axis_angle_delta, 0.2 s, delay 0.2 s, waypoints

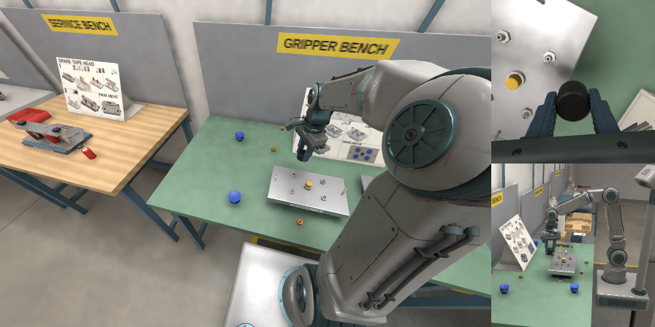R 469 68 150, 0 0 -100, 87 49 0, 35. Base. Head 14 49. Camera -1 169 589, 64 16 -75, 25 -97 0

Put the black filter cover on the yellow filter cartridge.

position: -3.6 -2.0 0.0; rotation: 0.00 -0.01 1.00 16.8; gripper: 2.5
base: 0.0 0.0 0.0
head: -0.1 0.0
